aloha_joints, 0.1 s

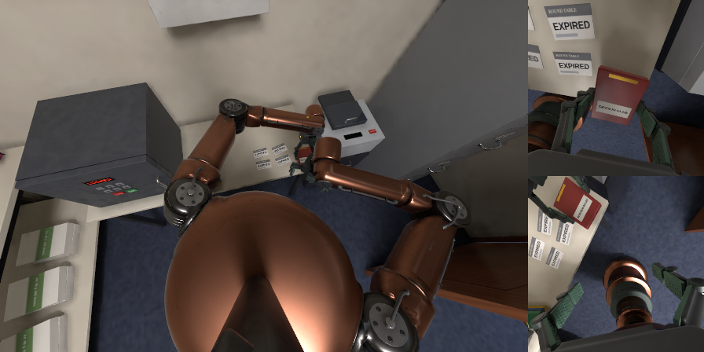R joints 75 36 -66 132 82 -99 109, 401 0 223, 0 0 -100, 0 -100 0, 138. L joints 71 36 -74 84 90 -78 99, 601 71 72, -18 -16 -97, 64 -77 0, 89. Torso joints 380. Camera 84 29 954, 31 19 -93, 52 -86 0
[1.238, 0.628, -1.293, 1.463, 1.563, -1.353, 1.730, 0.64, 1.309, 0.622, -1.153, 2.302, 1.430, -1.723, 1.897, 1.00, 0.380]

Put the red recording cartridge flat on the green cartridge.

[1.233, 0.647, -1.291, 1.492, 1.561, -1.351, 1.747, 0.58, 1.309, 0.622, -1.153, 2.303, 1.430, -1.723, 1.897, 1.00, 0.380]
